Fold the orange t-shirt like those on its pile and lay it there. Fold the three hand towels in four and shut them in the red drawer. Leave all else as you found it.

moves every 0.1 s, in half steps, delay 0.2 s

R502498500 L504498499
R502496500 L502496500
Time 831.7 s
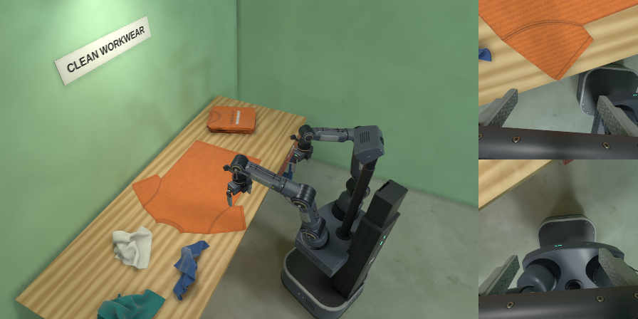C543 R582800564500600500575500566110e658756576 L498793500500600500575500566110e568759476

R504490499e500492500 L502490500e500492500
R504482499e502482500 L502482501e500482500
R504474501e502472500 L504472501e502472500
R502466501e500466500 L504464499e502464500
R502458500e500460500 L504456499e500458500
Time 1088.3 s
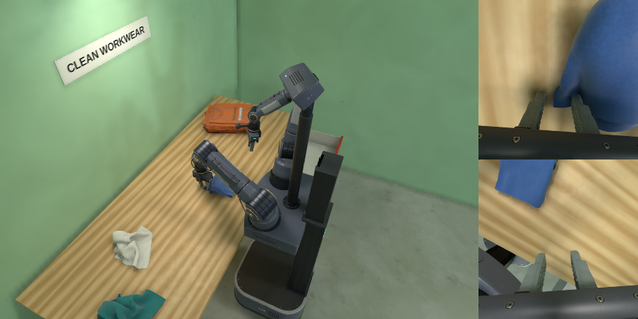C543 R513791592491600498481500598033e575681577 L445845565506600496587493451036e460731515

hold
R501498498 L509504494500500498489
L507504494
L509504494500500498495
hold
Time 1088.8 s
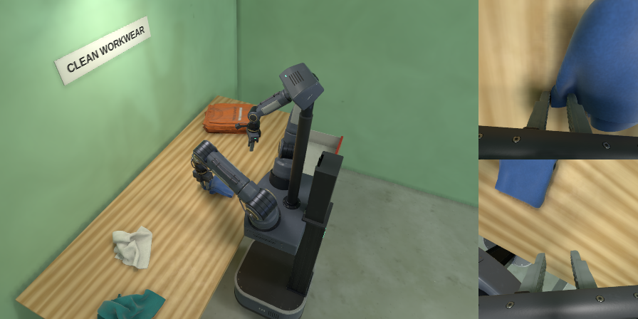C543 R513791592491600498481500598033e575681577 L446845565507600496587492451023e460731515

L509506494500500498495
L509504494
L509506494498500499496
L509506494
L509506494500500498497
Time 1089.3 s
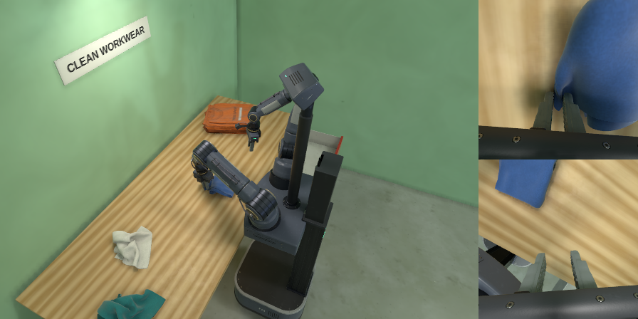C543 R513791592491600498481500598033e575681577 L447845564508600496587491451013e460731514

hold
hold
hold
hold
L505506495498500500490
hold
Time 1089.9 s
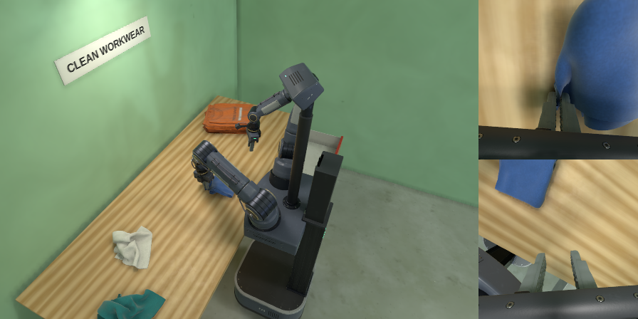C543 R512791592491600498481500598033e575681577 L448845564509599495587490451005e460731514

hold
hold
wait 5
L506492499500498500500
L507476502502498501500
L506458507503500505500
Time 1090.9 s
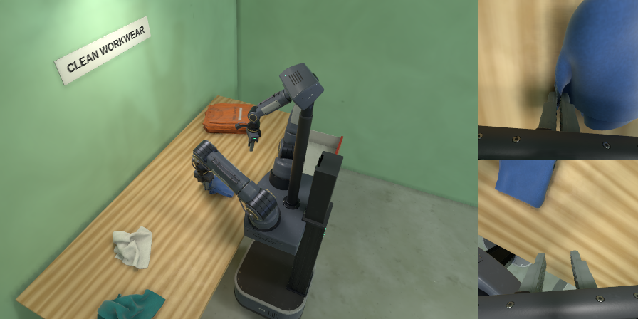C543 R512791592491600498481500598033e575681577 L448845563509599495587490451004e460731514

L506444509503500505500
L506438509503500505500
L506434509504498507500
L506432509504500507500
L506430509504500507500
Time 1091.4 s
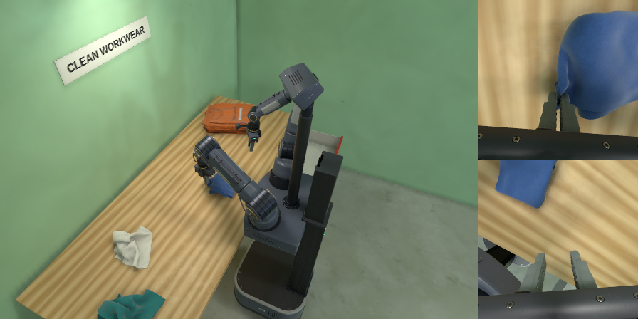C543 R512791592491600498481500598033e575681577 L449833566505600498587495451004e463723512

L505430505
L509430502501498504500
L511432501500496502500
L515432502
L516432500500496500500
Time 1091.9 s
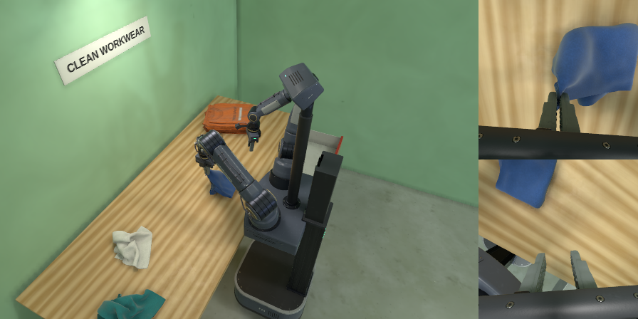C543 R512791592491600498481500598033e575681577 L451816567500600500588500452004e469711508

L515434496
L515434496500496500500
L517430496
L515430496500496500500
L515432494
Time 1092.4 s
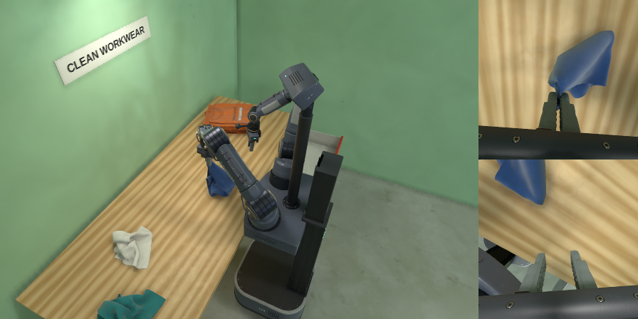C543 R512791592491600498481500598033e575681577 L455799567500600500589500455004e475703503

L513434493500498500500
L511430493500498500500
L511432493500496500500
L510432491
L508432492
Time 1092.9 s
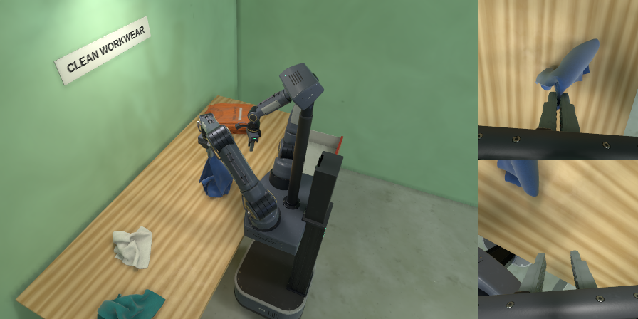C543 R512791592491600498481500598033e575681577 L458781566500600500590500456004e479696497

L506432490500498500500
L508432490
L507432488500496502500
L507438488
L505448488500498500500
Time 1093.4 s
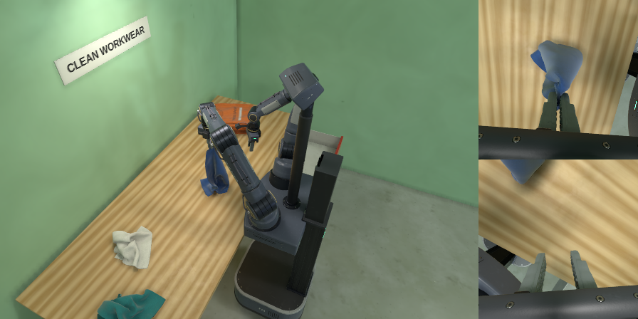C543 R512791592491600498481500598033e575681577 L460764564500600500591499458004e483692492

L504462491
L502472493
hold
L501494498
hold
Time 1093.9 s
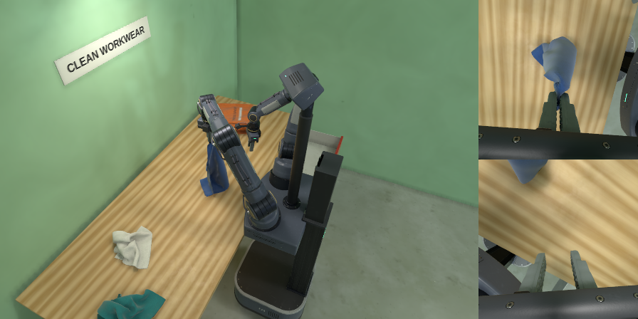C543 R512791592491600498481500598033e575681577 L461753563500600500591500459004e486690489

hold
hold
hold
hold
hold
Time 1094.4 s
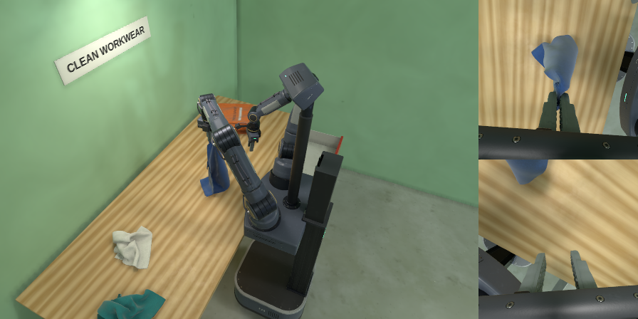C543 R512791592491600498481500598033e575681577 L461753563500600500591500459004e486690489

hold
hold
hold
hold
hold
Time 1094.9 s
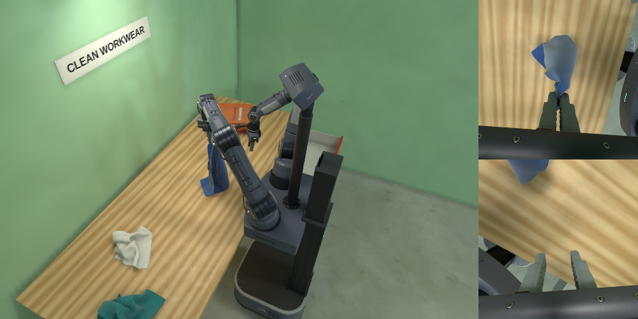C543 R512791592491600498481500598033e575681577 L461753563500600500591500459004e486690489

R512492505 L507514504500498500500
R522486515 L513532511500496500500
R533478523 L521552519
R539474529 L525564527502496501500
R541472533 L530572529502496501500
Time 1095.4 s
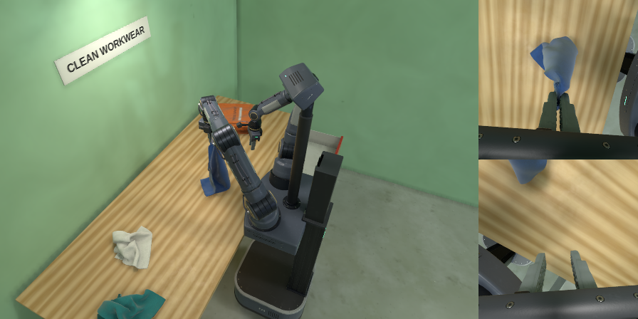C543 R515789594491600498481500598033e575680572 L462757564500600499592499460004e486690490

R546474534 L531576531
R546476534 L533578533500496500500
R543480532 L534574535500496500500
R542482535e493498481 L534574535500496500500
R542482535 L534576537502494500500
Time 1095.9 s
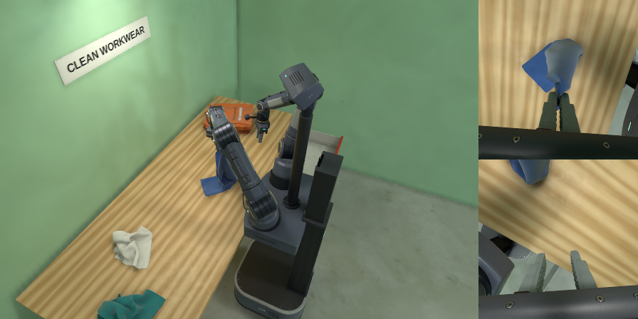C543 R526783603491600498481500598033e576679559 L470777573500600499593500462004e485694499

R540484533 L535574539
R539484531 L537574540502496500500
R537488530 L539574540500496502500
R534492526 L539574540500494502500
R529494524 L537574538500494500500
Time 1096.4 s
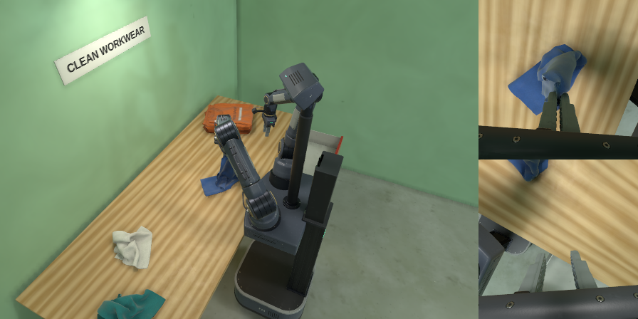C543 R536779612491600498481500598033e576679556 L479796583500600500594500466004e486701512

R524496523 L537576538502492500500
R520498520 L536574536502492500500
R519500518 L539574538502492500500
R518500514 L531562533502492500500
R513498511 L527554526502492501500
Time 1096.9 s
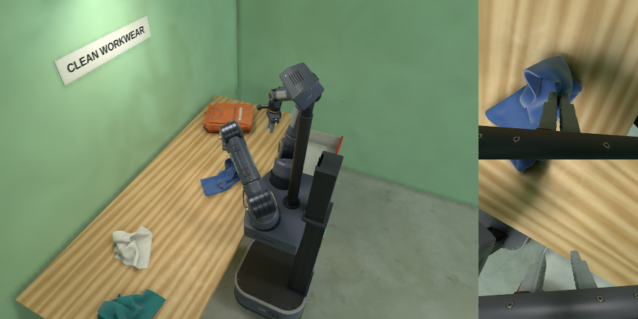C543 R542778618491600498481500598033e575679558 L488816594500600499596500471004e489713527

R510498506 L521540519500494502500
R507498502 L516528513500496500516
L510514506
hold
hold
